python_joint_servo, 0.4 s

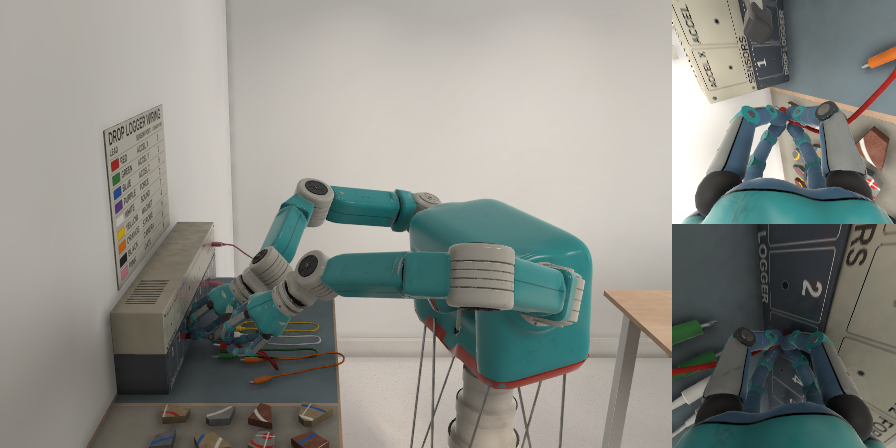R joints 108 25 -96 71 -123 69 -42, 686 -58 51, 75 -17 -64, 28 -79 54, 7, tips 0 -11 121, 3 0 118, 0 9 119, -16 0 123. L joints 114 59 -100 100 -111 38 -76, 635 132 116, 70 -32 -64, -71 -45 -55, 5, tips 0 12 119, 5 0 117, 0 -6 117, -14 0 120. Torso joints 278. Base. Camera 770 1154 650, -30 -91 -29, -95 30 2
right.servo_j([1.882, 0.436, -1.669, 1.233, -2.152, 1.212, -0.726])
right.gripper.move(0.007)
right.move_thumb(0.000, -0.011, 0.121)
right.move_index(0.003, 0.000, 0.118)
right.move_middle(0.000, 0.009, 0.119)
right.move_ring(-0.016, 0.000, 0.123)
left.servo_j([1.987, 1.031, -1.747, 1.751, -1.936, 0.663, -1.334])
left.gripper.move(0.005)
left.move_thumb(0.000, 0.012, 0.119)
left.move_index(0.005, 0.000, 0.117)
left.move_middle(0.000, -0.006, 0.117)
left.move_ring(-0.014, 0.000, 0.120)
torso.move(0.278)
base.move(0.000, 0.000, 0.000)

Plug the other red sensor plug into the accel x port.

right.servo_j([1.896, 0.450, -1.667, 1.272, -2.151, 1.232, -0.707])
right.gripper.move(0.024)
right.move_thumb(0.000, -0.022, 0.122)
right.move_index(0.018, 0.000, 0.121)
right.move_middle(0.000, 0.018, 0.122)
right.move_ring(-0.024, 0.000, 0.123)
left.servo_j([1.987, 1.031, -1.746, 1.753, -1.939, 0.664, -1.331])
left.gripper.move(0.000)
left.move_thumb(0.000, 0.004, 0.115)
left.move_index(-0.004, 0.000, 0.111)
left.move_middle(0.000, 0.004, 0.111)
left.move_ring(0.001, 0.000, 0.111)
